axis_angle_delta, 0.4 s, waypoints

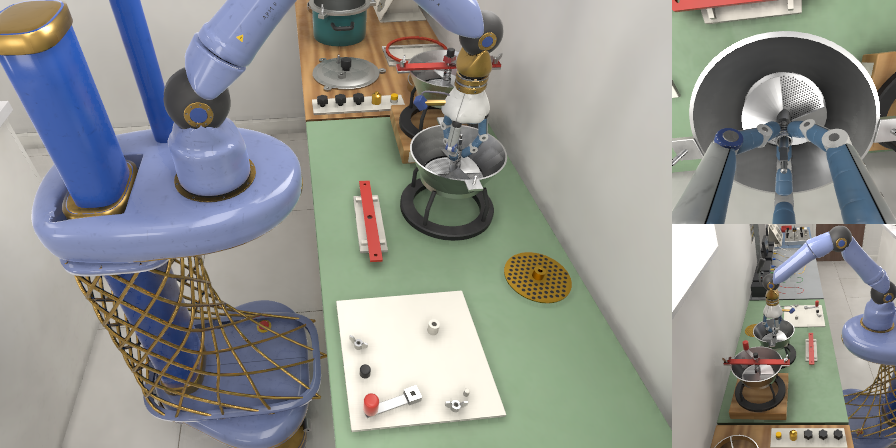R 562 37 163, 1 0 -100, 61 79 1, 13, tips 0 -14 146, 12 7 146, -14 8 146. Base. Camera 234 -757 755, 6 71 -70, 100 -9 -1

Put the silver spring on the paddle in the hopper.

position: 0.0 0.0 -0.4; rotation: 0.04 -0.99 -0.10 0.1; gripper: 0.8; thumb: 0.0 -0.1 0.0; index: 0.0 0.0 0.1; middle: 0.0 0.0 0.1
base: 0.0 0.0 0.0
